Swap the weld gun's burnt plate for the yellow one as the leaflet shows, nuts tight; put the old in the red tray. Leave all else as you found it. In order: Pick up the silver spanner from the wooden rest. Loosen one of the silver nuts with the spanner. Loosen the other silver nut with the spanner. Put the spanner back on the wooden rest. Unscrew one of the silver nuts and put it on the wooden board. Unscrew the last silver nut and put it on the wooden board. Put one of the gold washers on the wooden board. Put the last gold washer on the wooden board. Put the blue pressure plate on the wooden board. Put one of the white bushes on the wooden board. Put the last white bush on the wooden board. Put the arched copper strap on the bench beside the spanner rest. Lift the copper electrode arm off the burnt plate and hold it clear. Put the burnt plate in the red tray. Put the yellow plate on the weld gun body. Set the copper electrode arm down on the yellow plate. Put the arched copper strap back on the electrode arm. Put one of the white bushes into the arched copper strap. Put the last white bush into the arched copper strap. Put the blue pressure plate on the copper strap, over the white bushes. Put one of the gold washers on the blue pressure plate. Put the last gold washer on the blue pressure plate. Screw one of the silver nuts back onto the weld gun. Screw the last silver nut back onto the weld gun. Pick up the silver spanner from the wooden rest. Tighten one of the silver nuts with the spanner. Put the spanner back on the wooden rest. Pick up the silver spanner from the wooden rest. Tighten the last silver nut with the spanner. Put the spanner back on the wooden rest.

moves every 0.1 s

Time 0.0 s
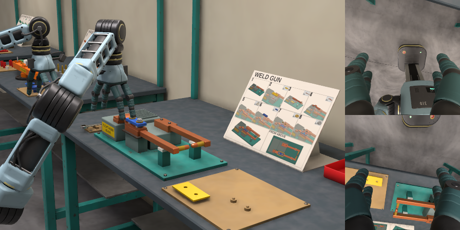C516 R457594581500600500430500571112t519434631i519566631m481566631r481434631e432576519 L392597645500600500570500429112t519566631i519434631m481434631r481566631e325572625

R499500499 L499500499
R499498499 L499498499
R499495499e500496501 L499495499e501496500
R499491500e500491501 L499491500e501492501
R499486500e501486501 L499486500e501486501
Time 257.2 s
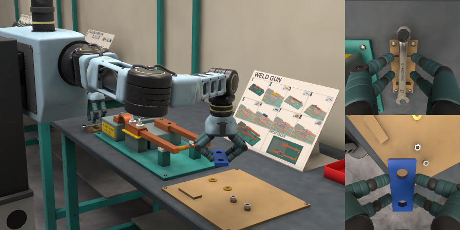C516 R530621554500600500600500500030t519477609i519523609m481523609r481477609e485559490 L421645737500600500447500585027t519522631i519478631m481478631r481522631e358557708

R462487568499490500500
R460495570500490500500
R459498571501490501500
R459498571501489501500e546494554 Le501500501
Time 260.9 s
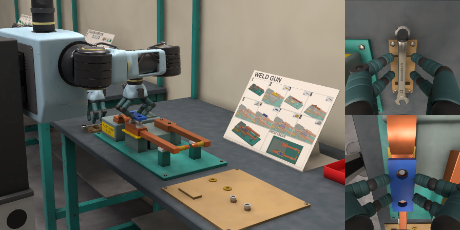C516 R467628672501600501585499553030t519477609i519523609m481523609r481477609e494562601 L421646737500600500447500585027t519522631i519478631m481478631r481522631e358558707

hold
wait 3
R500498497
hold
hold
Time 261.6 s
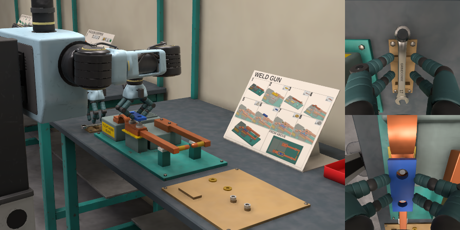C516 R467628672501600501585499553030t519477609i519523609m481523609r481477609e494562600 L421646737500600500447500585027t519522631i519478631m481478631r481522631e358558707

hold
R500505498
R500511498
R500514498
R500512498t500504499i500492496m500492496r500508497
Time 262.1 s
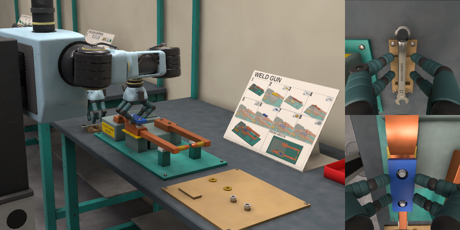C516 R468631672501600501585499553030t519477609i519523609m481523609r481477609e494563600 L421646737500600500447500585027t519522631i519478631m481478631r481522631e358558707

Rt500502500i500497499m500497499r500503499
Rt500499500i500501500m500501500r500499500
Rt500498501i500503501m500503501r500498501
Rt500498501i500503501m500503501r500498501
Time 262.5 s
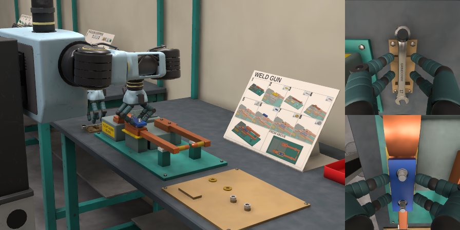C516 R468632672501600501585499553034t519475610i519525610m481525610r481475610e494564600 L421646737500600500447500585027t519522631i519478631m481478631r481522631e358558707

hold
R500500499t500499501i500501501m500501501r500499501
hold
R500499499
R499492498
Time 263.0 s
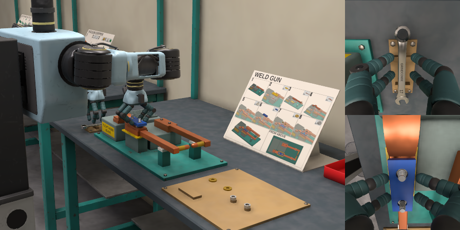C516 R468632672501600501585499553037t519473611i519527611m481527611r481473611e493564601 L421646737500600500447500585027t519522631i519478631m481478631r481522631e358558707

R499485498
R500477498
R502471496t500503498i500497498m500497498r500503498
R511464486500501500500
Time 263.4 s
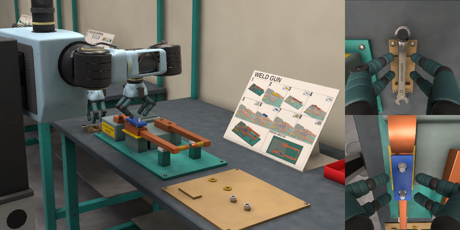C516 R468625672501600501585499553035t519475610i519526610m481526610r481474610e494561600 L421646737500600500447500585027t519522631i519478631m481478631r481522631e358558707

R521461473499502500500t500503498i500497498m500497498
R534467458498506499500t500499500i500500499m500500499r500500499
R544479446497510499500t500503498i500496498m500496498r500504498e536485456
R550489439496513499500t500501500i500499500m500499500r500501500e536489448
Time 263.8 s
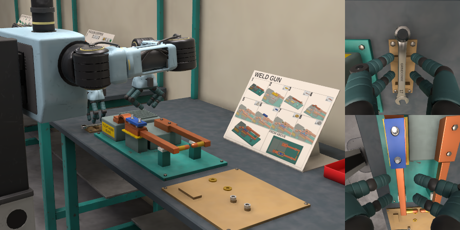C516 R479615659502600500588498547030t519477609i519523609m481523609r481477609e504555589 L421646737500600500447500585027t519522631i519478631m481478631r481522631e358558707

R552496436495515499500t500504498i500495498m500495498r500505498e532492445
R552499436494516499500t500500501i500500501m500500501r500500501
R552500436494516499500t500500501i500500501m500500501
R553500436494516499500i500501501m500501501r500499501
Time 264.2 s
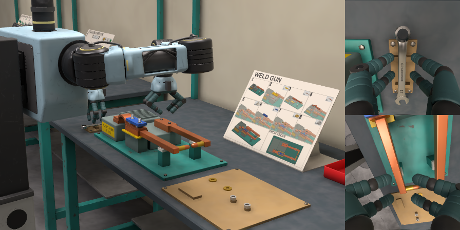C516 R496615638502600495595499531028t519478609i519522609m481522609r481478609e514553570 L421646737500600499447500585027t519522631i519478631m481478631r481522631e358558707

R553500435495515499500
R553500435495515499500
R553501435494515499500
R553501435494516499500
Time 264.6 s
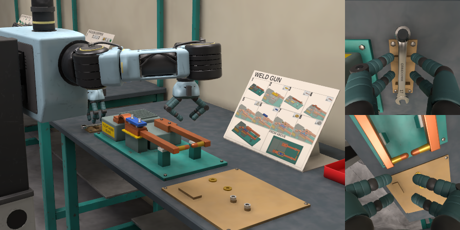C516 R513614617502599489599500514028t519478609i519522609m481522609r481478609e518553549 L421646737500600500447500585027t519522631i519478631m481478631r481522631e358558707

R552504436494516500500
R549517440495515500500e494504456
R543533447495513500500
R530553462
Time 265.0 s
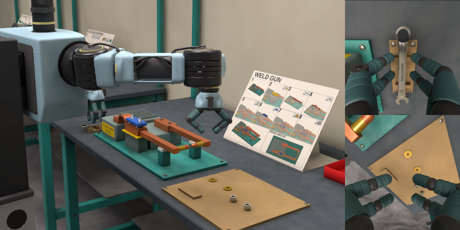C516 R529621598499599484600501498028t519478609i519522609m481522609r481478609e516555533 L421646737500600500447500585027t519522631i519478631m481478631r481522631e358558707

R517566477497505499500
R507570489
R502565495
R500552498
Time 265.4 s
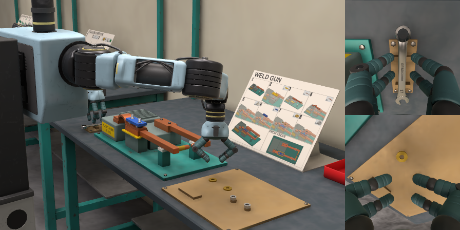C516 R532643595499598482600501495028t519478609i519522609m481522609r481478609e516562533 L421646737500600500447500585027t519522631i519478631m481478631r481522631e358558707

R499539498
R499524499
hold
hold
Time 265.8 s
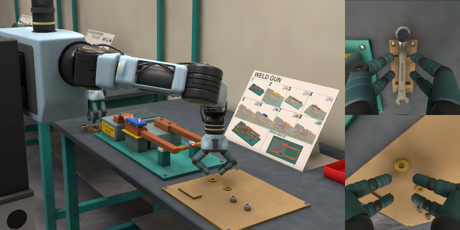C516 R532651595499598482600500495028t519478609i519522609m481522609r481478609e516566536 L421646737500600500447500585027t519522631i519478631m481478631r481522631e358558707

R499501499501500500500
hold
hold
R499507499
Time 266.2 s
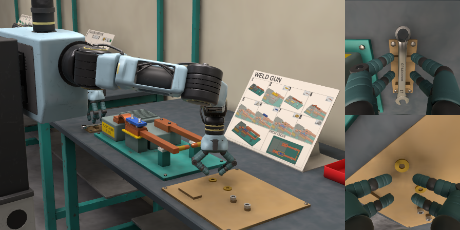C516 R532651595499599483600500495028t519478609i519522609m481522609r481478609e516566535 L421646737500600500447500585027t519522631i519478631m481478631r481522631e358558707

R499514500
R499518500
R499517500t500505500i500495500m500495500r500505500
R499511499
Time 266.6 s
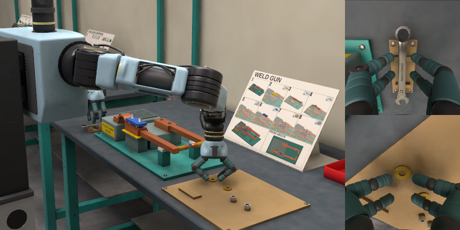C516 R532656595499598483600500495024t519480610i519520609m481520609r481480609e516568537 L421646737500600500447500585027t519522631i519478631m481478631r481522631e358558707

Rt500505500i500495500m500495500r500505500
Rt500505500i500495500m500495500r500505500
Rt500505500i500495500m500495500r500505500
Rt500505500i500495500m500495500r500505500
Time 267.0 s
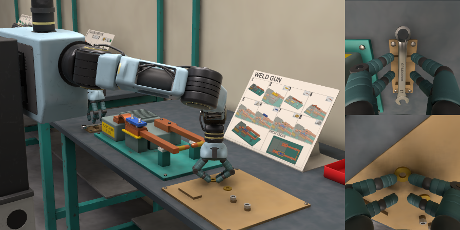C516 R532657595499599483600500495015t519485610i519516610m481514609r481486609e516568537 L421646737500600500447500585027t519522631i519478631m481478631r481522631e358558707

Rt500502500i500500499m500495500r500505500
Rt500500499i500500499m500495500r500505500
Rm500495500r500505500
Rm500495500r500505500
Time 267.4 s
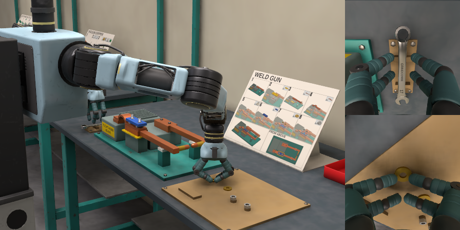C516 R532657595499599483600500495015t519485609i519516609m481509609r481491609e516568537 L421646737500600500447500585027t519522631i519478631m481478631r481522631e358558707

Rm500495500r500505500
Rt500502499i500498499m500499499r500501499
Rt500504498i500495497m500497497r500503497
Rt500506496i500492495m500495494r500505494
Ri500491494m500494494r500506494
R499495499t500504497i500494496m500497497r500503497
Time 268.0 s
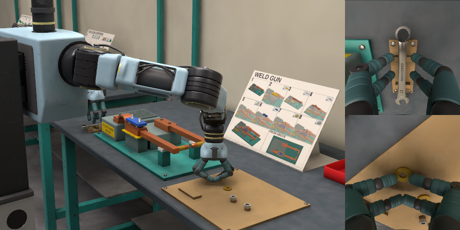C516 R532657595499599483600500495015t519485609i519516609m481506607r481494607e516568537 L421646737500600500447500585027t519522631i519478631m481478631r481522631e358558707

R499488499t500503499i500496498m500499500r500501500
R500473499
R500458499e500483491
R499441499t500503498i500495497e500476489
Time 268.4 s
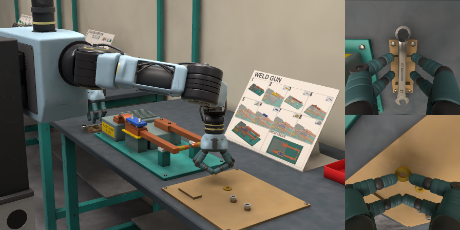C516 R532648595499599483600500495015t519486609i519517609m481507608r481494608e516566535 L421646737500600500447500585027t519522631i519478631m481478631r481522631e358558707

R498428502i500494496m500497498r500503498
R490424510499498500500t500504497i500493496r500503497
R481427521499495500500i500492495m500496497r500504497
R467444537499491501500t500505497r500505497
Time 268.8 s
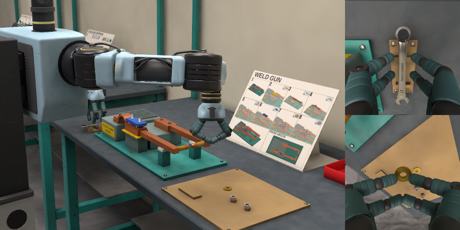C516 R528624599500599484600499498015t519486609i519516609m481506608r481494607e516557533 L421646737500600500447500585027t519522631i519478631m481478631r481522631e358558707

R457464550499487501500t500505496i500491494m500495496r500505496
R449482559499485501500e505492558
R445492563500485500500e501495565
R444497564500485500500e495496571
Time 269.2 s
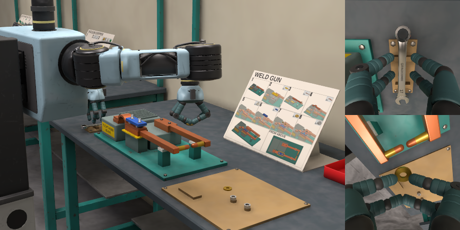C516 R513617618503598483599500514015t519486609i519516609m481506607r481494607e518554549 L421646737500600500447500585027t519522631i519478631m481478631r481522631e358557707

R443499564501484500500e489500572
R443499564501484501500e482500573
R443499564501484501500
R444499564501484501500
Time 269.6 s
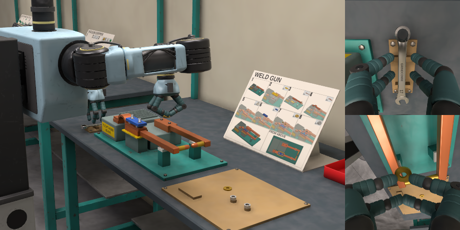C516 R494617640505598483595500532015t519486609i519516609m481506607r481494607e513553573 L421646737500600500447500585027t519522631i519478631m481478631r481522631e358558707

R444499564501484500500
R444500563502484500500
R446501560502485500500
R453504552502488500500
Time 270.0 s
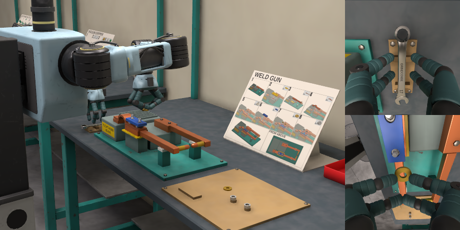C516 R477617661508598484588501548015t519486609i519516609m481506607r481494607e499555596 L421646737500600500447500585027t519522631i519478631m481478631r481522631e358558707

R463508541502492500500
R473512530502495500500
R480514521
R488511513
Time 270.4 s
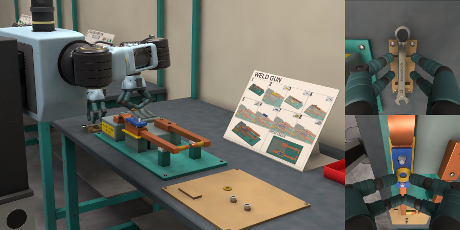C516 R467621672509598485585501553015t519486609i519516609m481506607r481494607e486558606 L421646737500600500447500585027t519522631i519478631m481478631r481522631e358558707

hold
Rt500504498i500492495m500496498r500503498
Rt500503499i500494496m500499499r500501499
Rt500502499i500495497m500499500
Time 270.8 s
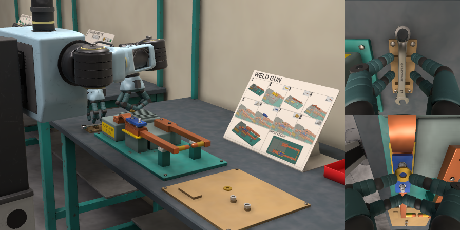C516 R467622673509599485585500553015t519485609i519516609m481506607r481494607e484559608 L421646737500600500447500585027t519522631i519478631m481478631r481522631e358558707

Rr500501499
R500501498m500499499
R499505498
R499508497
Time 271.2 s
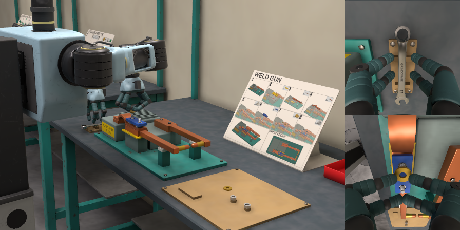C516 R467623673509599486585500553015t519485609i519516609m481507608r481494607e484559608 L421646737500600500447500585027t519522631i519478631m481478631r481522631e358558707

R499508498
R500507498
R500506498
R500505498
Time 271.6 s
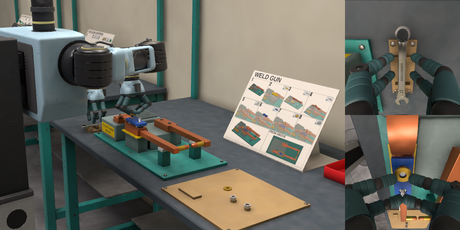C516 R467626673509599486585500553015t519485609i519516609m481507608r481494607e483560608 L421646737500600500447500585027t519522631i519478631m481478631r481522631e358558707

hold
hold
hold
hold
R500503498
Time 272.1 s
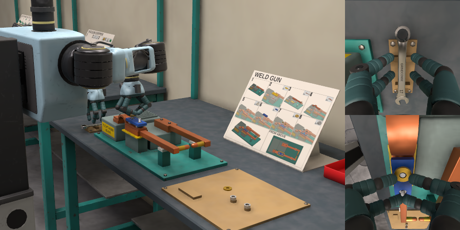C516 R467626673509599486585500553015t519485609i519516609m481507608r481494607e483561608 L421646737500600500447500585027t519522631i519478631m481478631r481522631e358558707

R500506498t500502499i500497498r500501499
R500506498t500501500i500499500m500499500r500501500
Rt500499500i500501500m500501500r500499500
Rt500496500i500504500m500504500r500497500
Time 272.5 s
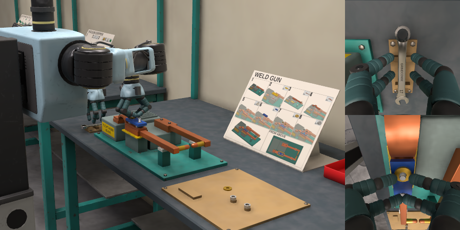C516 R467628673509599486585500553015t519485609i519517609m481507608r481493608e483562608 L421646737500600500447500585027t519522631i519478631m481478631r481522631e358558707

Rt500494500i500506500m500506500r500494500
Rt500494500i500506500m500513501r500487501
Ri500503500m500512501r500488501
Rr500490501
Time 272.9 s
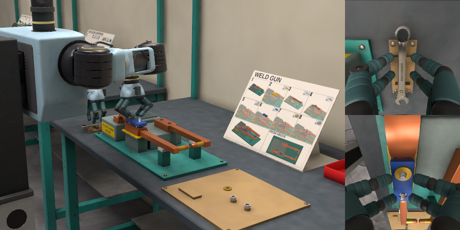C516 R467628673509599486585500553027t519479609i519522609m481519609r481482609e483562608 L421646737500600500447500585027t519522631i519478631m481478631r481522631e358558707

hold
hold
R499498498
R499491498
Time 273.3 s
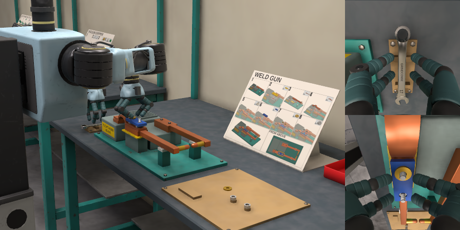C516 R467628673509599486585500553028t519478609i519522609m481522609r481478609e483562608 L421646737500600500447500585027t519522631i519478631m481478631r481522631e358558707

R500483498
R500484498
hold
hold
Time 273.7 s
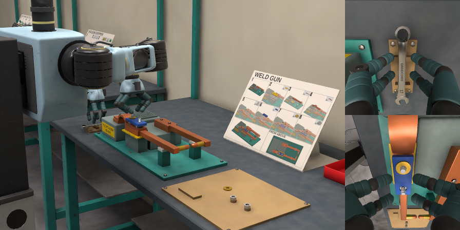C516 R467624673509599486585500553028t519478609i519522609m481522609r481478609e484559608 L421646737500600500447500585027t519522631i519478631m481478631r481522631e358558707

hold
hold
R504490493
R511481485
R523475470500503500500
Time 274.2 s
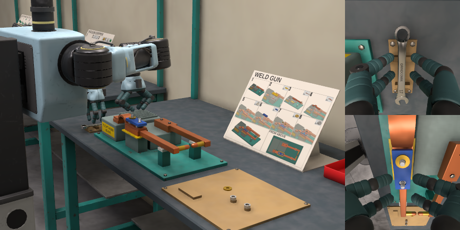C516 R468620671509599486585500553028t519478609i519522609m481522609r481478609e486558606 L421646737500600499447500585027t519522631i519478631m481478631r481522631e358558707

R534475456500506500500
R544482444500509500500
R548490438499511500500
R550496436499512501500
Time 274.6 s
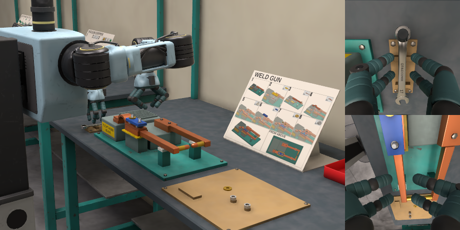C516 R482615653508599486590499545028t519478609i519522609m481522609r481478609e502553592 L421646737500600500447500585027t519522631i519478631m481478631r481522631e358558707

R550499435498513501500
R551500435498513500500
R551500434498513500500
R551500434499512500500
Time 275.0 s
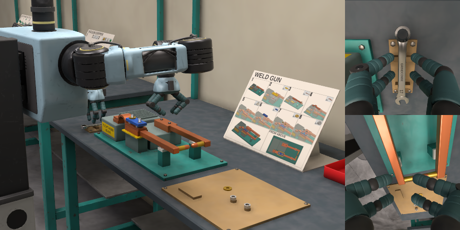C516 R499615633506599485595499531028t519478609i519522609m481522609r481478609e514553570 L421646737500600499447500585027t519522631i519478631m481478631r481522631e358558707

R551500434499513500500
R551500434499513500500e507498434
R551500435498513500500
R551500435498513500500
